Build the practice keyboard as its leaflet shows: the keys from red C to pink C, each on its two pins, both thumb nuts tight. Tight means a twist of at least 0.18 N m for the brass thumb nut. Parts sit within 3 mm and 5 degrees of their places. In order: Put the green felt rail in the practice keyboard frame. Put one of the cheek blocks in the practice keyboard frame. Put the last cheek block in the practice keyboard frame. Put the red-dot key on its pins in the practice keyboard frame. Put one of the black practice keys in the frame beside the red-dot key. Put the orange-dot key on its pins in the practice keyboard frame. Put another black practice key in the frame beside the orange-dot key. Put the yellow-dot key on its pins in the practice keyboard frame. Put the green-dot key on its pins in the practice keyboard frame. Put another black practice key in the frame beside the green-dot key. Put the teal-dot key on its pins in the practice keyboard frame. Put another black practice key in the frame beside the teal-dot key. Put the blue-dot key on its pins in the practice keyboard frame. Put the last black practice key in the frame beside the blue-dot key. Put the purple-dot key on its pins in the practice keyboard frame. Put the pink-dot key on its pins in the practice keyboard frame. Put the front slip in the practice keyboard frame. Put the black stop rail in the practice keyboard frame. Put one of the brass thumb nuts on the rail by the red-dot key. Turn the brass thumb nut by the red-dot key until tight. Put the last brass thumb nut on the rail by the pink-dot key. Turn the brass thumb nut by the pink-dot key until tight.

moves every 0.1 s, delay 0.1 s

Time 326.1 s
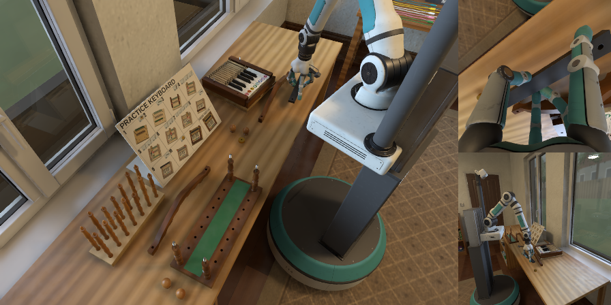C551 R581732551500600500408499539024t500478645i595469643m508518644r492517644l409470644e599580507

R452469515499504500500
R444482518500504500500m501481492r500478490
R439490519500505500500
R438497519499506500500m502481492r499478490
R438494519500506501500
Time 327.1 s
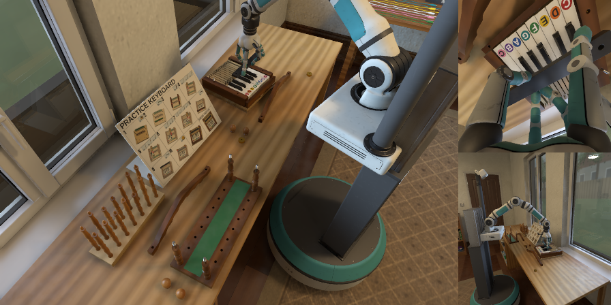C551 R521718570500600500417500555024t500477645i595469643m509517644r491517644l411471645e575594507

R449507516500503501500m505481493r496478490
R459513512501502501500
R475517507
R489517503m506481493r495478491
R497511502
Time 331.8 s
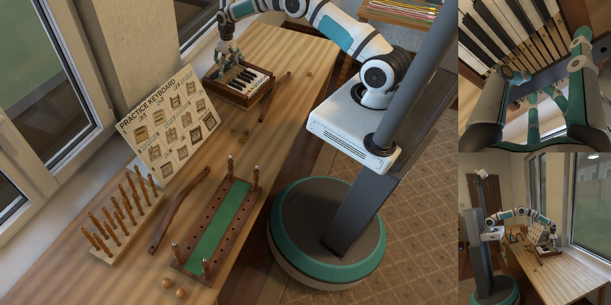C551 R498729577500600500418500558029t500477645i595469643m515517646r484516646l411471645e562620512

R501502501
R502502501m497481490r506480489
R503501499
R504501498
R502501498m496481490r507480489
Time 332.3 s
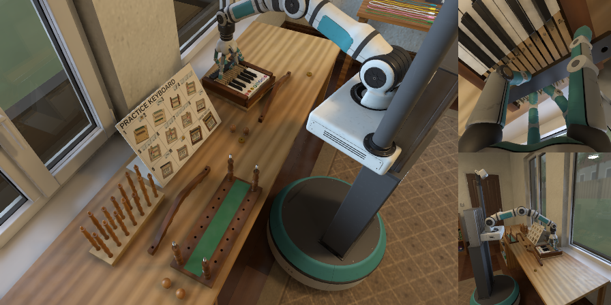C551 R498730576500600500418500558029t500477645i595469643m515517646r485516646l411471645e562620512

R499500499
hold
Rm494482490
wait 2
R500501499501500501500r508480488
R499503499505500501500
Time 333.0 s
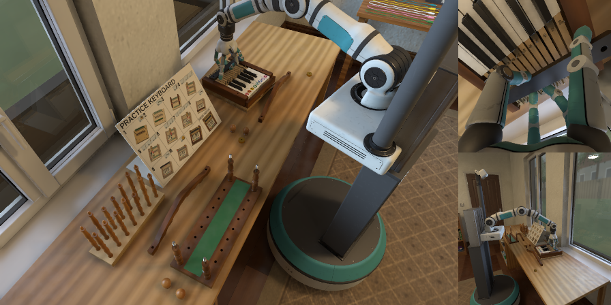C551 R498730576500600501418500558029t500477645i595469643m515517646r485516646l411471645e562620512

R499503500507500500500
R499502500m493482489
hold
hold
hold
R500501499501500500500m492483490r509480489
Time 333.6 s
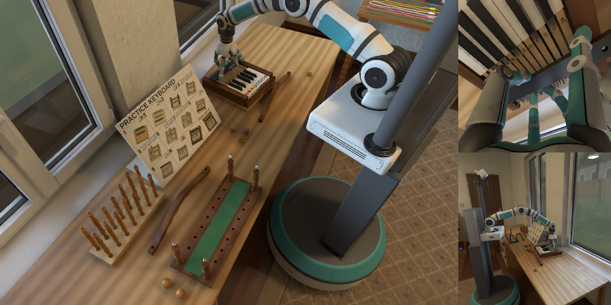C551 R498731576501600506418497558029t500477645i595469643m515517645r485516645l411471645e561618510

R502502498502499500500
R502502498502499500500
R500502500
R499503501
R500504500t499527483m491482490r510480488
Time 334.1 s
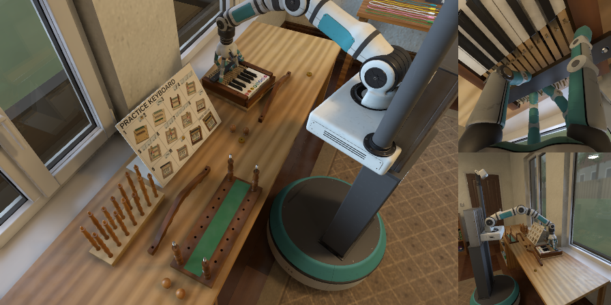C551 R498732576501600509418496557029t500477645i595469643m514517645r485517646l411471645e561618510

R501505500
R501507500
R501500500
R501500500
hold
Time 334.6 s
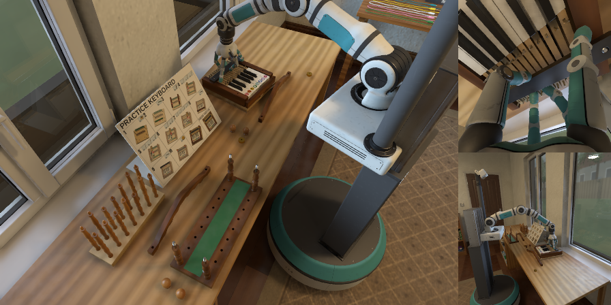C551 R498732576501600508418496557028t500477645i595469643m513517645r486517646l411471645e561618510

hold
Rt499527483m491482489
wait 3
R502501500
R502501499
R501501498
Rt499526483m491482489r510480487
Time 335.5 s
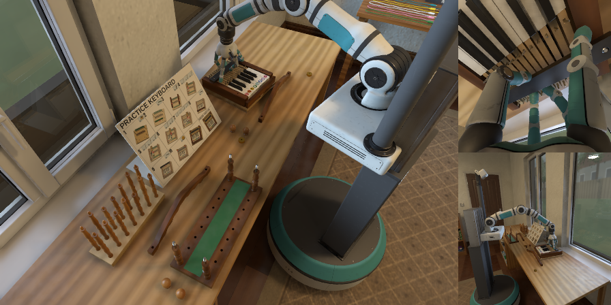C551 R498732576501600509418496557028t500478645i595469643m513518646r486517646l411471645e561617510

R499501499
R499501500
R499501502
R501501502
R502500502
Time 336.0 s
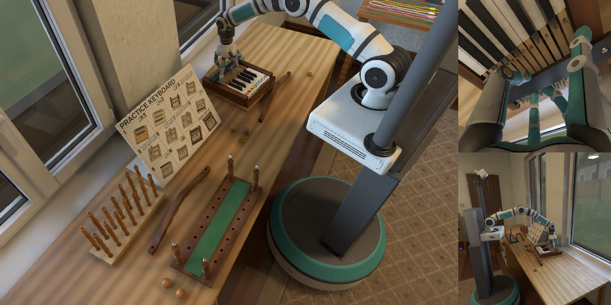C551 R498732576501600508418496557028t500478645i595469643m513517645r487517645l411471645e561618510

R503501501
R502501498
R501500497
R499500497
R498500499
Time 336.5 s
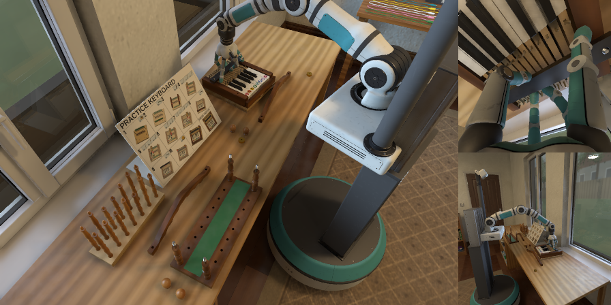C551 R499732576501600509418496557028t500478645i595469643m512518645r487517645l411471645e561617510

R499501500
R501501501
hold
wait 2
R501501499500500499500
R502501499500500498500
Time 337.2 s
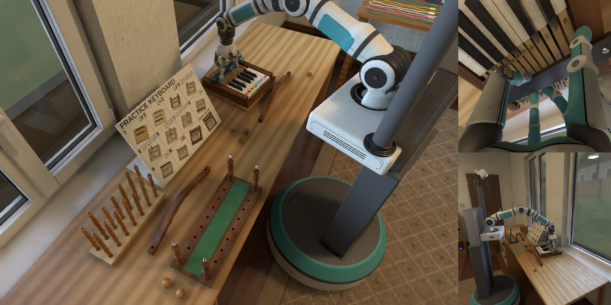C551 R498732576501600509418496557027t500478645i595469643m512518645r487517645l411471645e561618510

R501501500
R499501501
R500502501
R501504500
R501506500
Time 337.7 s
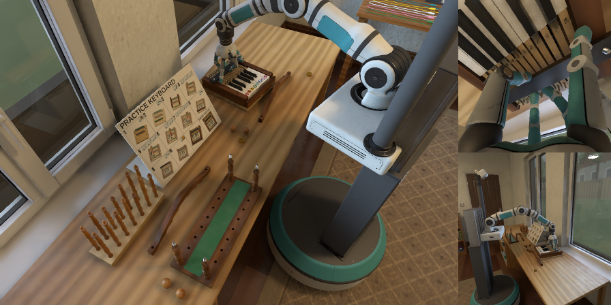C551 R498733576503600508418498557027t500478645i595469643m512518645r487517645l411471645e560619510

R501506500
hold
hold
hold
R501500500500500500500
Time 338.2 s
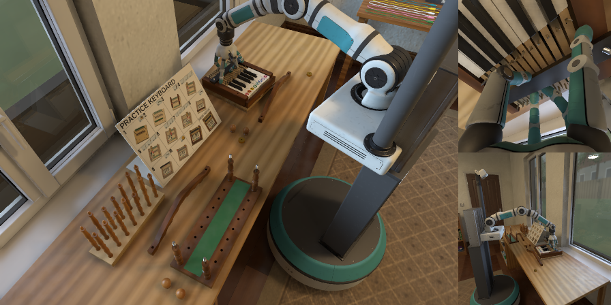C551 R498734576502600507418498557027t500478645i596469643m512518645r487517645l411471645e560621511

hold
hold
hold
Rt499525484i503499498m492484490r510481488
R501502500t499513494i502500499m496492496r505490495
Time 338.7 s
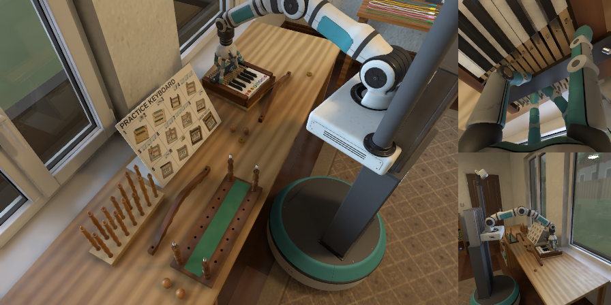C551 R498734576502600507418498557027t500478645i595469643m512518645r487517645l411471645e560620511

R500503499502500500500t500499500i501500500m500499500r500499500
R500504499m501500500r499500500
Ri499500501m501501500r499501500
Rt500501499
Rt500499500i499501501m502502500r498502500l497499499
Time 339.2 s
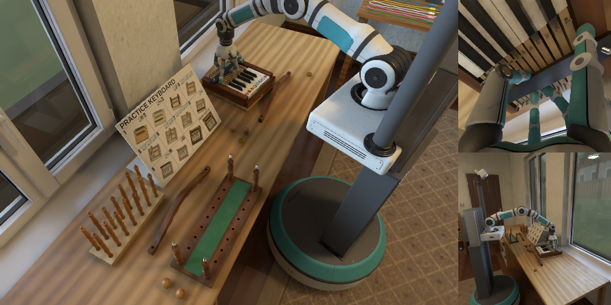C551 R498734576502600507418498557032t500475646i597468642m513519646r486519646l411471645e560621511

Rt500497500i502500499m503503500r497504500l496499498
Ri503500498r498503500
hold
Rt500501500
hold
Ri502500499
hold
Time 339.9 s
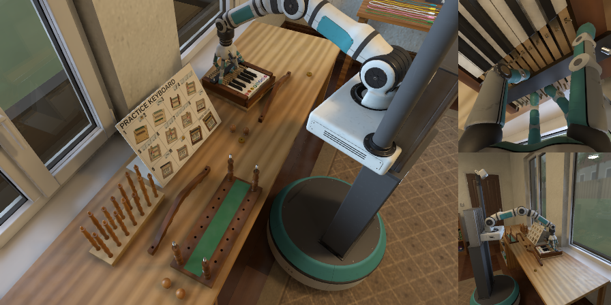C551 R498734576502600507418497557038t500473646i598468641m516522646r484522646l407470643e560621511

hold
R502497499i502501499
R502489499
R501483500i501500499l498499499
R501480500t500499500i506497495m501501500r499501500l490496493
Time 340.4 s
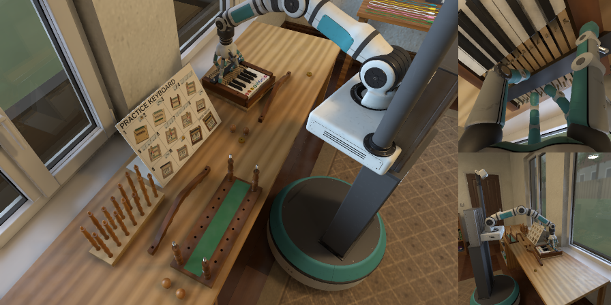C551 R498730576502600508418497557038t500473646i600468640m516522646r484522646l407470643e561617510

R502485500t500498501i505497496m501501501r499502501l487495492
Ri511496490l487496491
Rt500498501i509497493m501501501l489497492
Ri507498494l495499496
R501500500t500499500i504499497
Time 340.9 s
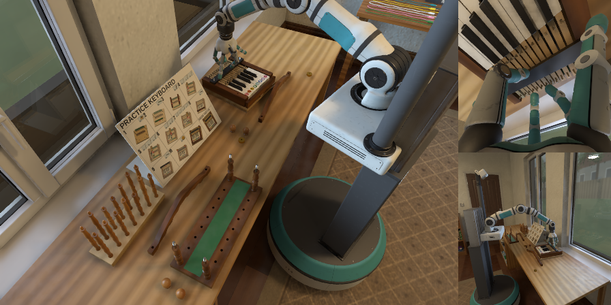C551 R498726576502600508418497557042t500471647i609464633m517523647r483523647l392465633e561615509

Rt500496501i499500500m503504501r497504501l499499499
Rt500480505i492503506m512516505r488516505l507502505
Rt500463505i484505511m525533505r476533505l516505511
Rt500449500i482506511m531542500r470541500l521507513
Rt500461496i486505507m525535495r475535495l518506510
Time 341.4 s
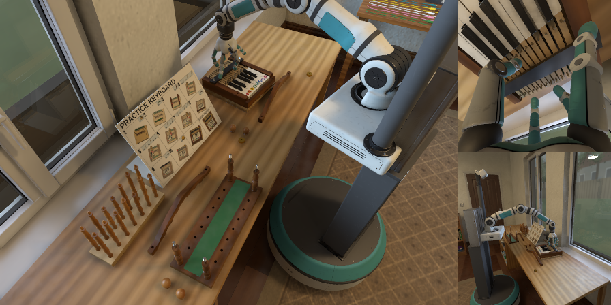C551 R498726576502600508418497557113t500435652i592470645m538552653r462552653l403469641e561615509

Rt500475495i493502502r485521494
Rt500488496
Rt500494498
Rt500500499l501500500
R502497495500499500500t500510500i498501499m498497500r502497500l504501500
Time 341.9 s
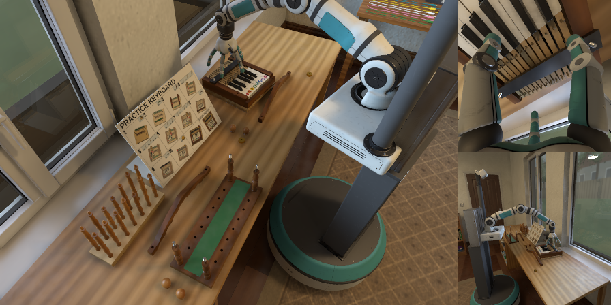C551 R498726576502600508418497557158t500409647i585472647m552572647r447572647l415472647e561615509

R503491488500497500500t500513500i494502500m496494500r504494500l507502500
R505490475500491500500t500512500i491503500m495492500r506492500l509503500
R508493461499484500500t500508499i490503499m494492499r506492499l510503499
R509497448499474500500t500506499i490503499m494492499r506492499l510503499
R510501440498464500500t500504500i491503500m494491500r506492500l510503500
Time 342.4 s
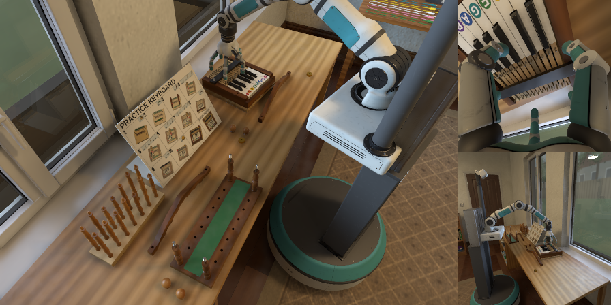C551 R501722560500600508406497535134t500426646i572476647m544561647r456561647l428476647e563600501

R510504437498456499500t500504500i491503500m494491500r506491500l510503500
R511504438498453499500t500505500i490504500m493491500r507491500l510504500
R511504442498452499500t500507500i489504500m493491500r507491500l511504500
R510504445498451499500t500507500i489504500m493491500r507491500l511504500
R509504447498451498500t500508500i489503500m493490500r507491500l511503500
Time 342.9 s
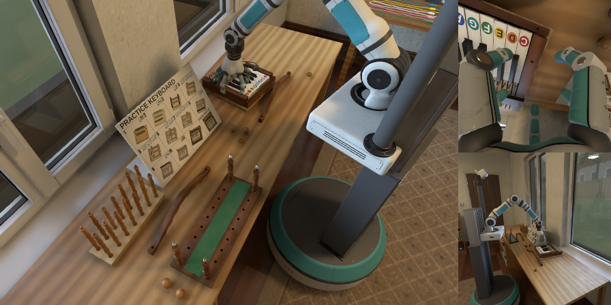C551 R505724530497600505409499459110t500433646i559481647m536550647r464550647l441481647e565589490

R509504447498451498500t500508500i489503500m493490500r507490500l511503500
R509504445498451498500t500508500i489503500m493490500r507490500l511504500
R510505443499451498500t500508500i489504500m493490500r507490500l511504500
R511505440499453498500t500509500i489504500m493490500r507490500l511504500
R511505437500456498500t500511500i488504500m493490500r507490500l512504500
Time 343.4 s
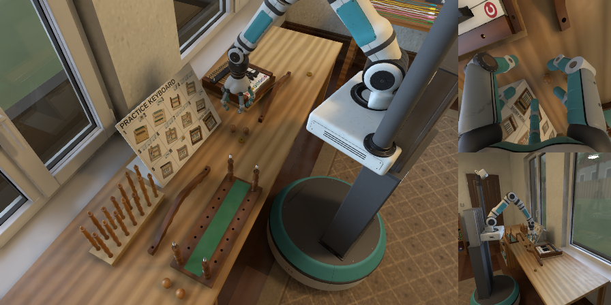C551 R510727497499600500486500401075t500447646i542486647m525534647r475534647l459487647e565581475

R510506440500463499500t500511500i488504500m493491500r507490500l512504500
R508509448499472499500t500511500i488504500m494492500r506491500l511503500
R506512462499482500500t500511500i495502500m497496500r503495500l505501500
R505515476499491500500t500511500i495502500m497496500r502496500l504501500
R504512488500497500500t500511500
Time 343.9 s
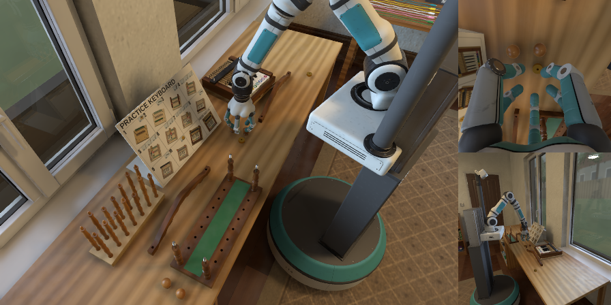C551 R514732472500600500532500405047t500464646i529491647m517524647r482524647l471491647e562581463

R502505496t500503499i491503497m495493497r505493497l508503497
Rt500511495i480506491m488484491r512484491l520507491
Rt500502500i501499500m501501500r500501500l499500500
Rt500503499i499500499m499499499r501499499l502500499
R501502501499501500500t500495503i511496505m507509505r494509505l490496505
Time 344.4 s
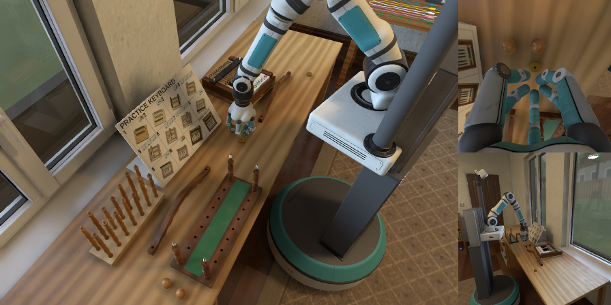C551 R514733471501600501532500405030t500473645i520493644m512517644r487517644l480493644e561581462

R502505503499502500500t500497501i505498502m503504502r497505502l495498502
R502509504500503500500t500500501i505498502m503505502r497505502l495498502
R502512503500504501500t500501501
R503517502500504501500
R503522502l499500500
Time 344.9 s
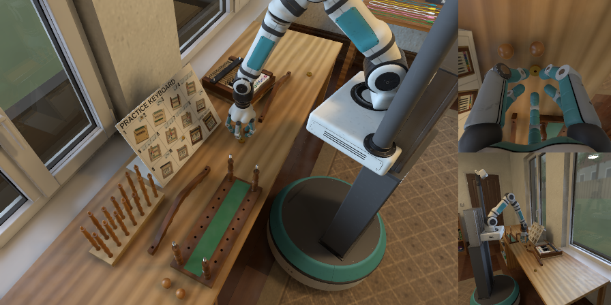C551 R515738473500600500526500404039t500472647i526491646m516522646r484522646l474491646e558585464

R502521501500501500500
R502515500
R501510500
R501508500
R501507500
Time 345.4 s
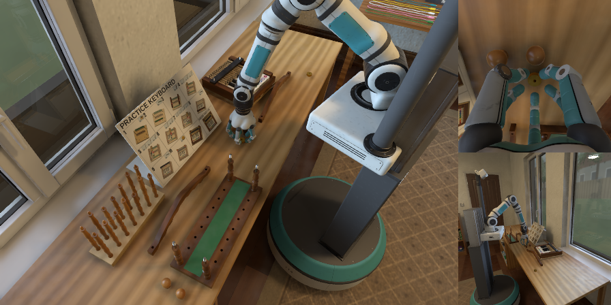C551 R515746473500600500526500403040t500472647i526491646m516523646r484522646l474491646e553590465

R501507500t500501499
R501507500t500505499i497501500m498497500r502497500l503501500
R501507500t500508500i494502500m496494500r504494500l506502500
R501505500t500510500i491503500m495492500r506492500l509503500
Rt500502499i496502498m498496498r503496498l504502498
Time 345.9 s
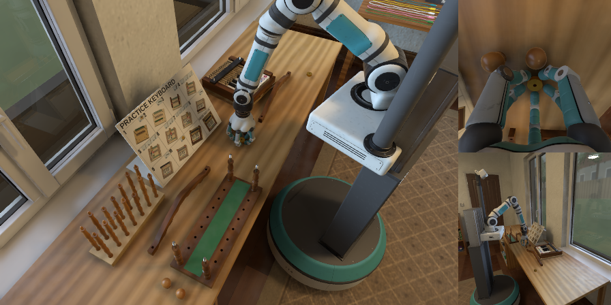C551 R515749473500600500526500403028t500479647i521493647m513518647r487518647l478493647e552593466

R502501500t500511494i483506491m490486491r510485491l517506491
Rt500520487i472509480m483476480r517476480l528509481
R501501500t500525483i466511474m479471474r521472474l533511475
Rt500519489i474509482m484478483r516478482l525509483
Rt500516491i477509485m486480485r513480485l521508486
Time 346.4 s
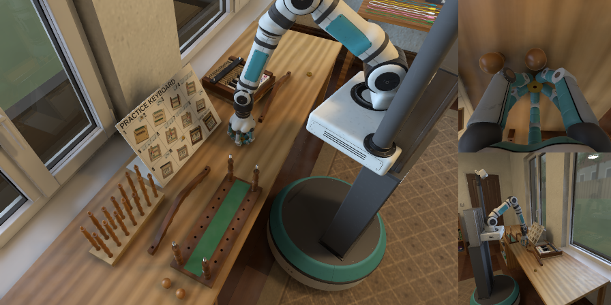C551 R515750473500600500526500403021t500482645i517493645m511515645r490515645l483494644e551593466

hold
R501494500r513479485
R501485500
R502474504
R503465511500499500500
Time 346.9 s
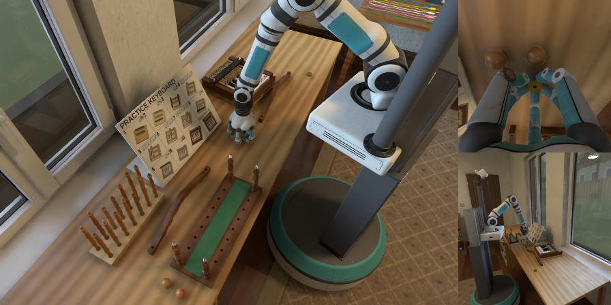C551 R515743473500600500526500403021t500482645i518493645m511516645r490515645l483494644e555588465

R504464526500497500500
R506469543500496500500t500518489i475510483m485478483r514478483l523509484
R507477555500494500500t500520487i472511479m483475480r516475479l526510481
R507485560500493500500t500522485i469512476m482473477r518473476l529511478
R504491561500492500500t500523484i468513474m481472475r519472474l530512476
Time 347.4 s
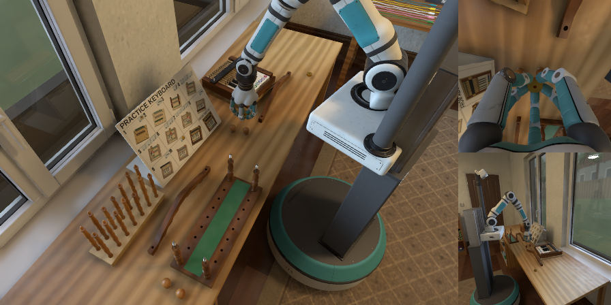C551 R518728497500600499534499406021t500482645i517493645m511515645r490515645l483494644e567580476

R499493561500491500500i468513475
R491494559501490499500t500523485
R483494558501490500500
R473494554501490500500
R465493549501490500500t500517490i475511483m485477483r514476482l524509484
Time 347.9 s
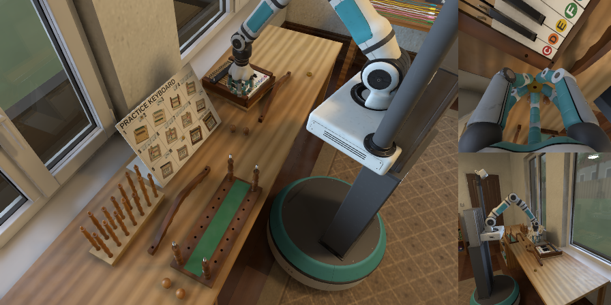C551 R511725528500600499550499414021t500483644i517493645m511516645r490516645l483494644e567587490

R458494544501491500500i476511483m486478483r513477483l523509485
R454495540501493501500t500515491i478510485m487479485r512478484l521509486
R457498536500494501500t500518489i474511481m485476482r515476481l525510483
R464500531500496501500t500521487i471512478m483474479r517473478l528511480
R474504523501498501500t500523485i468513474m481471475r519471474l531512476
